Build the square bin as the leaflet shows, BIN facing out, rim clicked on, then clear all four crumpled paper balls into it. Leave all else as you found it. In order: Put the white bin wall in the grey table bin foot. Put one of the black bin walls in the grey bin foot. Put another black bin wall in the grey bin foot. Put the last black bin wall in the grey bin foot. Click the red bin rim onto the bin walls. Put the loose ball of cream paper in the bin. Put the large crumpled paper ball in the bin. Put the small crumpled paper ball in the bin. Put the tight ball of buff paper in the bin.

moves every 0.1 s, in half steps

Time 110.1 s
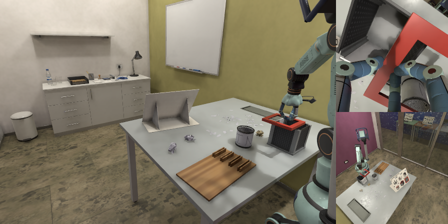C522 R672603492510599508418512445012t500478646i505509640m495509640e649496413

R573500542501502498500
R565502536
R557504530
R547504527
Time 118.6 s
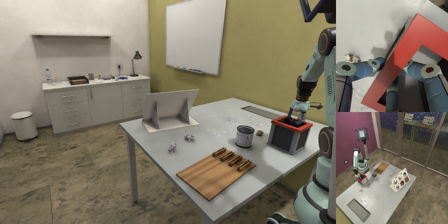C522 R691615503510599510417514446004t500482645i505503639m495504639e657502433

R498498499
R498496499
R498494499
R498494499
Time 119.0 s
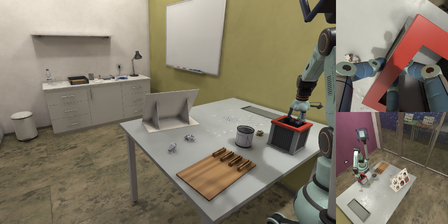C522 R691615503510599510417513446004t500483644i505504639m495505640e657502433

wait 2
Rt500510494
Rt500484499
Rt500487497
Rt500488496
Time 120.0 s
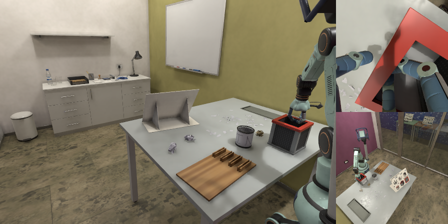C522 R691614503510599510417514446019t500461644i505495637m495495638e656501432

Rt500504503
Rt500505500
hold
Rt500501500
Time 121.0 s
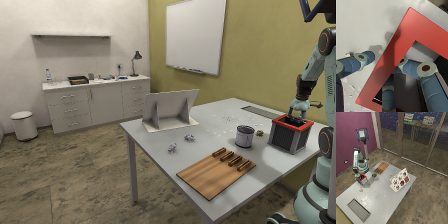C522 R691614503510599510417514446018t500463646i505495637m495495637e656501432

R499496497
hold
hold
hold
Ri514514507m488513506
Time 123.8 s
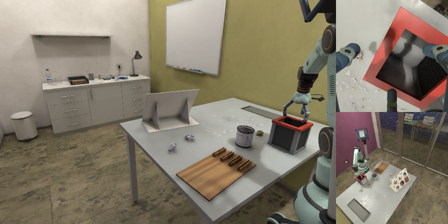C522 R688604501509599509417513446114t500434647i556532648m444532648e654499425

R477500487494500506500i511506499
R476500486493500507500t500497499
R477500484496498507500
R478502483496498507500
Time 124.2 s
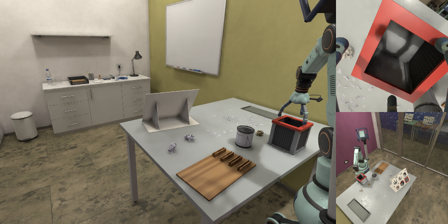C522 R683604498505600505417507445137t500423647i566538647m434538647e653498424

R477502484493500507500
R477502484493500507500
R483504489
R488508492498500503500
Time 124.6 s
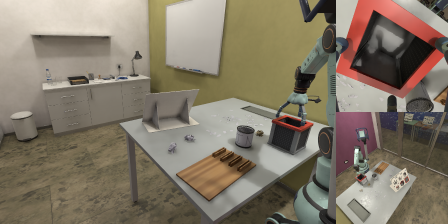C522 R678604494501600501417501445138t500423646i567538647m434538647e652498423

R493510496
R498510499
hold
R500502500
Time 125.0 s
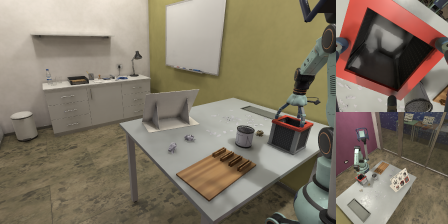C522 R677606494500600500416500445138t500423646i567538647m434538647e652498424

hold
hold
R500504500
R500506500
R500506500
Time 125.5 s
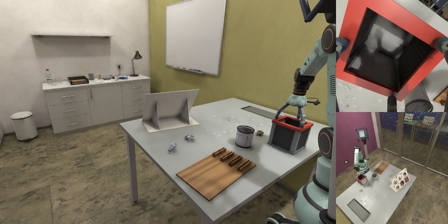C522 R677607494500600500416500445138t500423646i567538647m434538647e653499424

R501506498
R501508498
R500508500
R500508500
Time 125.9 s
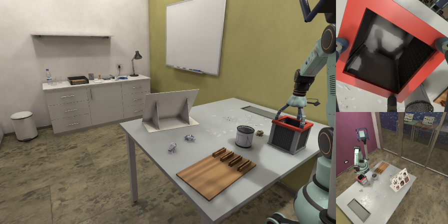C522 R677608494500600500416500445138t500423646i567538647m433539647e653499425

R500510500
R500514500
R498516499t500500501i499500500
R498520499m500499500
R500522500
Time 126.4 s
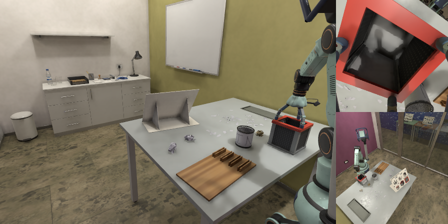C522 R677608494499600501416500445139t500423647i567538646m433539647e653499425

R500526500
Rt500501500m501499500
R500528500
Ri498499501m501498500
Ri498499502m501498501
hold
Ri497499502
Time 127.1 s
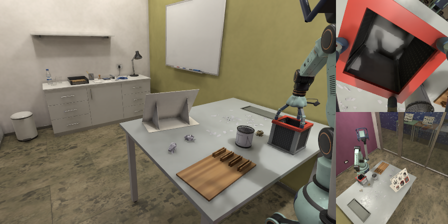C522 R677608494500600500416500445139t500423646i567539646m433540646e653499425

R498530499m501497502
R498532499
R500534500
R499538502
R499540502i497498502m502496502
R499542502
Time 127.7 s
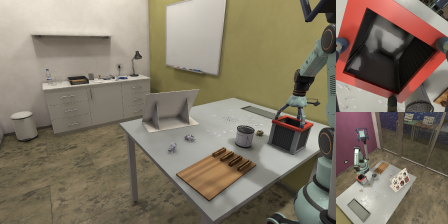C522 R677608494499600500416500445139t500423646i567539646m433539646e653499425

R500544500
Ri496498502
R500546500
hold
Rt500501501m502495502
hold
R500544500i495497503
R499538502
R499530502m502494502
R500522500m502494501
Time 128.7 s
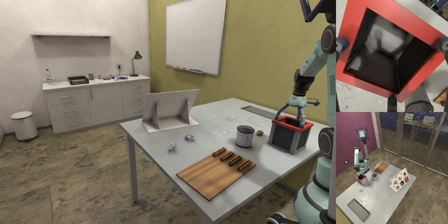C522 R677608494499600500416500445139t500423647i567539647m433539647e653499425

R500514500i495497502
R500504500i497498501m502496501
R500496500t500505501i494497502m506496502
R500490500t500509502i490494503m511495503
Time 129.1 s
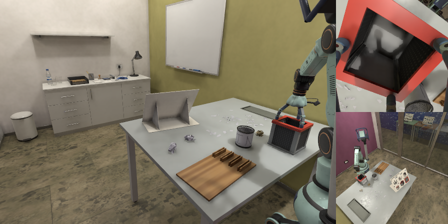C522 R677607494499600500417500445131t500426648i563536648m436535648e653499424

R500486500500500500500t500507501i492496502m509497502
R500488500t500496499i505503498m495504499
R499494502m492505497
hold
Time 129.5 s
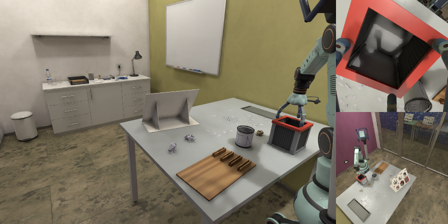C522 R677605494500600500417500445134t500424647i565537648m435537647e652498423

R500500500
hold
hold
R497500498t500507500i496498499m506497500
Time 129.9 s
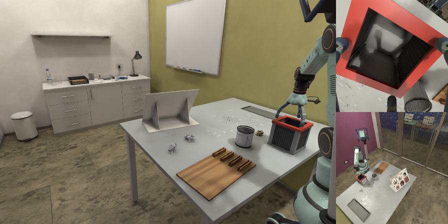C522 R677605494499600500417500445137t500423647i566538647m434538646e652498423

R493500496t500513500i491495500m511494501
R488500492i491495499m511494500
R485500490t500507500i490494500m510494500
R482500488t500504500i490494500m510494500
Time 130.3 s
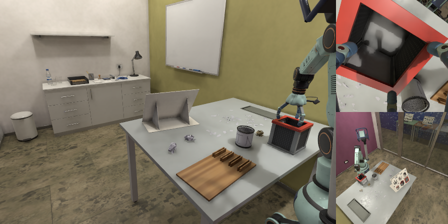C522 R674605492500600500417500445109t500437647i555532647m447531647e652498421

R482500488t500504500i489494500m510494500
R482500488t500505500i490494500m510494500
R482500488t500507500i490494500m510494500
R483500489t500508500i490494500m510494500
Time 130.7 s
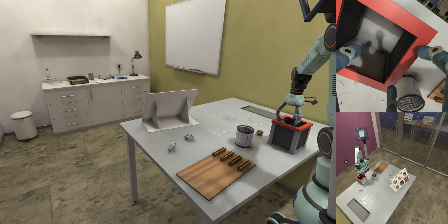C522 R670605489500600500417500445086t500444647i542524647m459524647e650497418

R483500489t500509500i490494500m510494500
R481500489t500509500i495497500m504498500
R481500489t500509500i496497500m504498500
R483500489t500511500i497498500
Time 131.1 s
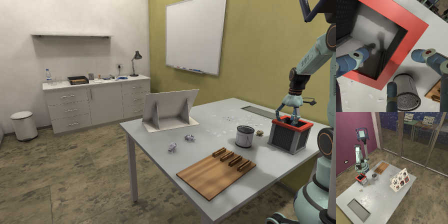C522 R666605487500600500417500445068t500455647i535520647m466520647e650497415

R485502490t500504499i493496499m507496499
R490504493t500514496i479488493m520488493
R496504495t500505499i495497499m505497499
Rt500501501i505503502m494503502
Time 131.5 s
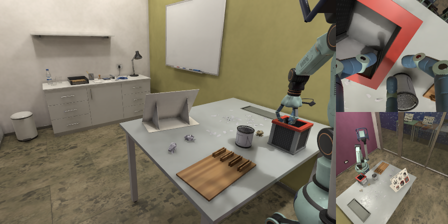C522 R664605485500600500417500445042t500465645i523513644m477513644e649496414

Ri511507503m489507503
Rt500498501
hold
R499502502
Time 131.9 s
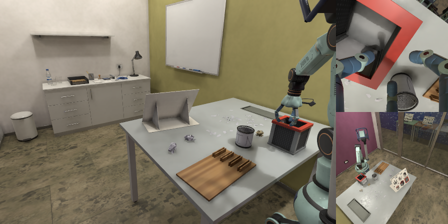C522 R664605485499600500417500445059t500462647i532519646m468519646e649496414

R499508502
R500514500
R500516500
R498516499
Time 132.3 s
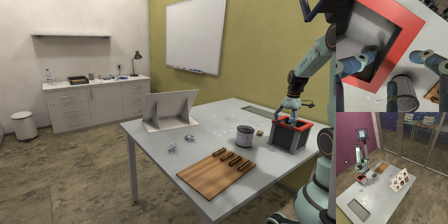C522 R664608485499600500417499445059t500462647i533519646m468519646e650497415

R498514499
R500512500
R500508500
R501506498
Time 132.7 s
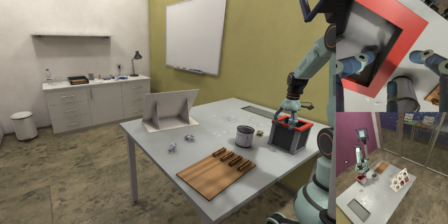C522 R664611485499600500417500445059t500462647i533519646m468519646e650497417

hold
R500500500
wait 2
Rt500505500i496498500m504498500
hold
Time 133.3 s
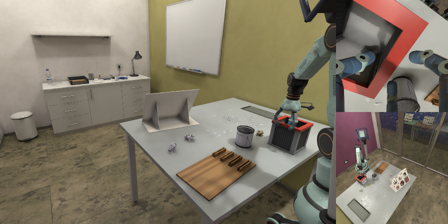C522 R664611485499600500417500445055t500465647i531518646m469518646e650497417

Rt500505500i496498500m504498500
Rt500505500i496498500m504498500
Rt500505500i496498500m503498500
Rt500505500i496498500m503497500
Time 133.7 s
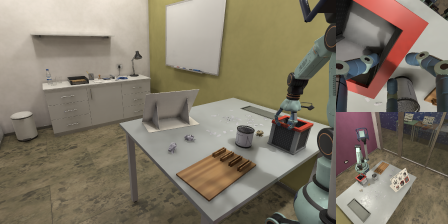C522 R664611485499600500417500445044t500471647i526516646m474516646e650497417

Rt500505500i496497500m503497500
Rt500505500m503498500
Rt500505500i497497500m504498500
Rt500505500i496498500m504498500
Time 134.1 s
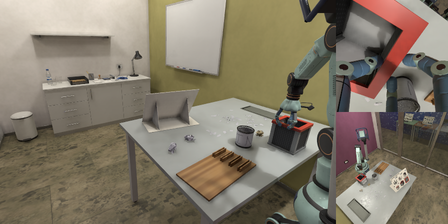C522 R664611485500600500417500445035t500476647i523513646m477513646e650497417

Rt500501500i496498500m504498500
Rt500499499i496498500m504498500
Ri496498500m504498500
Ri501500500m504497500
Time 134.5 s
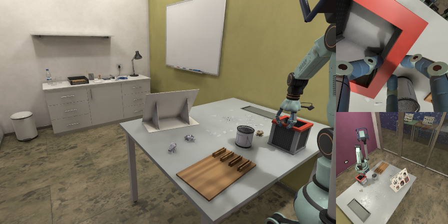C522 R664611485499600500417500445030t500475646i519512647m481512647e650497417

Rm504497500
Rt500499500m505497500
Ri501500500m505496499
Rm506496499
Rm506495499
R502496501
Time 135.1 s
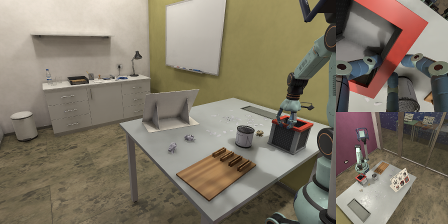C522 R664611485499600500417499445029t500474646i521512647m485510648e650497417

R503494502m506495499
R506494502m507494498
R506494502m508493498
R505494503m509492497
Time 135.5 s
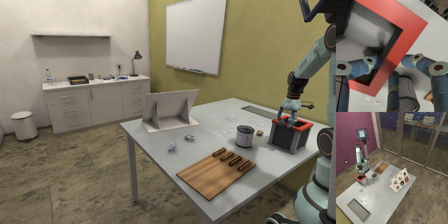C522 R665609486499600500417499445029t500474646i521513647m487511650e650497416

Rm509491497
R504498501i499499499m506492496
Rt500504499i494496498m511490493
Rt500508497i489493495m516487489
Rt500510496i487492494m518485488
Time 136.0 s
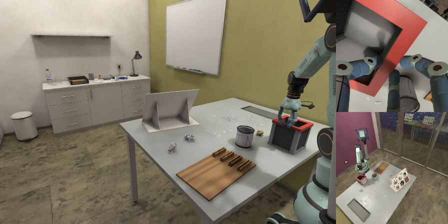C522 R665609486499600500417499445022t500476646i517511645m492510648e650497416

Rt500509496m514486490
Rt500509497i492494496m513486491
hold
R502500501
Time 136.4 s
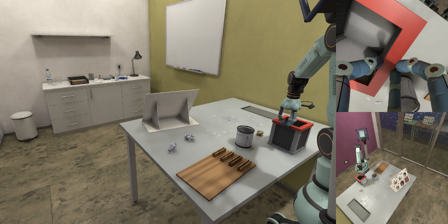C522 R665609486499600500417499445016t500477646i510509643m496509647e650497416

R502502501
R501504498
hold
hold
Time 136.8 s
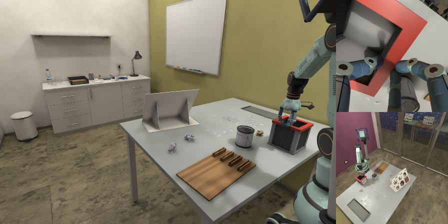C522 R664610485499600500417499445015t500477646i510509643m496509647e650497416

Rm512489491
Rt500506497i500497499m507492493
Rt500496500i510503503m490499499
Rt500488501i520508504m475507501
R502500501t500486501i522509504m472509501
Rt500489501i518508502m474510500
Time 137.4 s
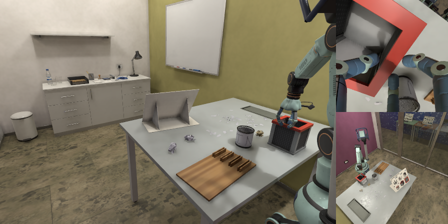C522 R665610485499600500417500445043t500467646i526515646m478514647e650497416

Rt500495500i508504500m487505499
Ri502501500m496501500
hold
Rm502499501
hold
Rm501500500
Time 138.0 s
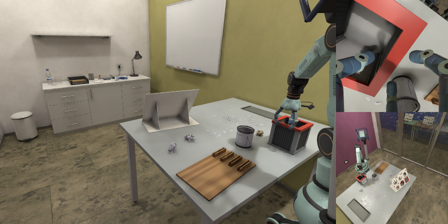C522 R665610486499600500417500445059t500462647i533519647m467519647e650497416

hold
Rt500498500i502501500m498501500
R500492500t500486500i512507500m488507500
R500480500t500481500i517510500m483510500
R501468503t500484500
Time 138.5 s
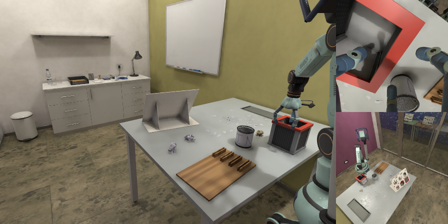C522 R665607486499600500417500445088t500447647i545526647m455526647e650497415

R503460507
R510462521
R519472539
R531484562
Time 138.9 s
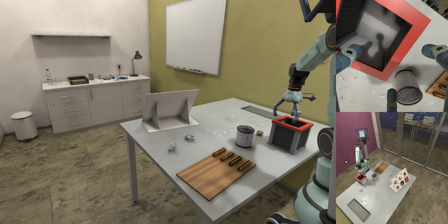C522 R668599492499600500417499445099t500443647i550529647m451529647e650497415

R539494579
R542500588
R543502591
R546502590
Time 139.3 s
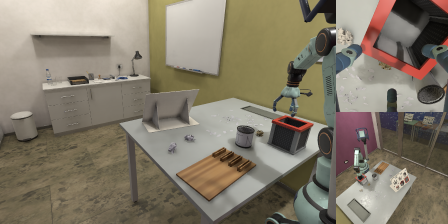C522 R677599511499600499417499445099t500443647i550529647m450529647e654502433

R548500590
R549500588
R547500589
R544500589
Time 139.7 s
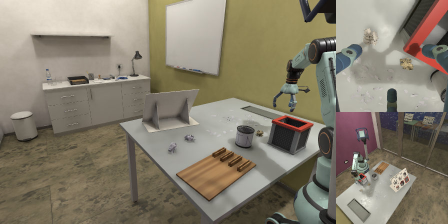C522 R687599531499600499417499445099t500443647i550529647m450529647e662511450

R542504588
R534524571
R524550547
R512566525
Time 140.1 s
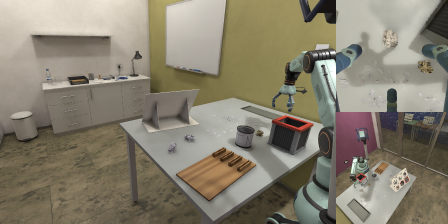C522 R694606544499600499417499445099t500443647i550529647m450529647e668523464

R504574508
R500570500
R497560501
R497548501
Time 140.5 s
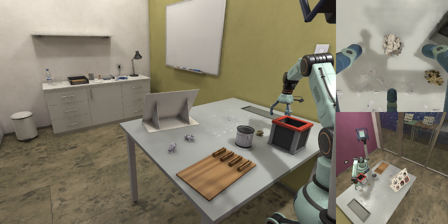C522 R694621545499600499417499445099t500443647i550529647m450529647e669527468

R500534500
R500520500
hold
hold
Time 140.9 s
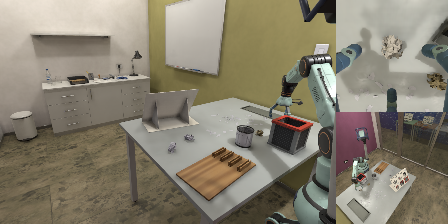C522 R694624545499600500417499445099t500443647i550529647m450529647e669529469

R501508498t500504500i498499500m502499500
R501520498t500506500i496498500m504498500
R500530500
R499540502i496498500m504498500
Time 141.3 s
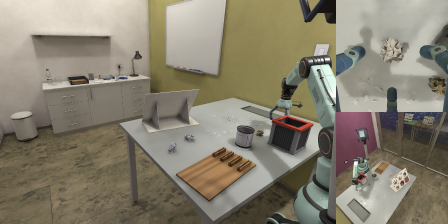C522 R694630545499600500417499445090t500448647i546527647m454527647e669530470

R499552502i497498500
R500560500t500501500
R500554500t500502500i495497500m505497500
R499546497t500501500i499499500m501499500
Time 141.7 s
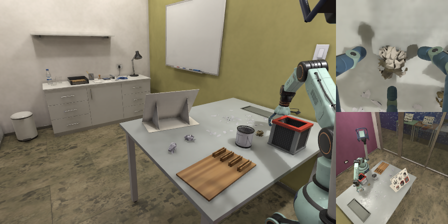C522 R694642545499600500417499445084t500449647i543525647m457525647e670535474

R498534499i501500500
R500522500i502501500m498501500
R500510500
R500502500
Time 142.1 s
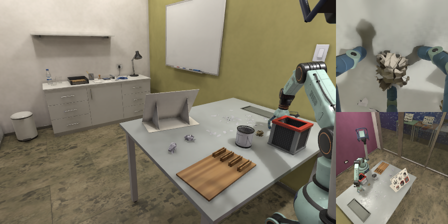C522 R694646545499600500417500445085t500449647i544525647m456525647e671537475

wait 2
Rt500505500i496498500m504498500
hold
Rt500505500i496498500m504498500
Rt500505500i496498500m504497500
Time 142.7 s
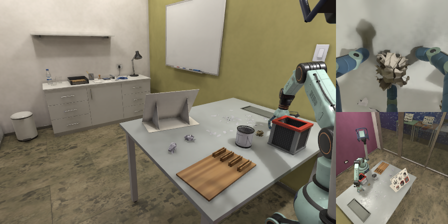C522 R694646545500600500417500445077t500454647i541523647m459524647e671537475

Rt500505500i496497500m504497500
Rt500505500i496497500m504497500
Rt500505500i496497500m505498500
Rt500505500i495498500m505498500
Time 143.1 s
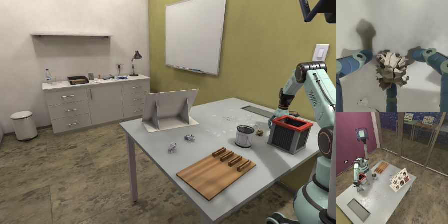C522 R694646545500600500417500445066t500460647i536521647m464521647e671537475

Rt500505500i495498500m505498500
Rt500505500i495498500m505497500
Rt500505500i495497500m505497500
Rt500505500i495497500m505497500
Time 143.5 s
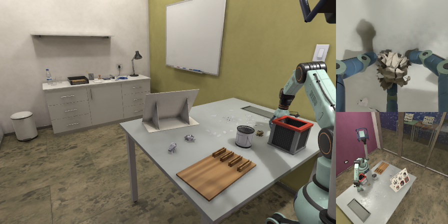C522 R694646545500600500417500445054t500466647i531518647m470518647e671537475

Rt500505500i495497500m505497500
Rt500503499i497498499m503498499
Rt500505498i492495497m508495497
Rt500509497i488493496m512493496
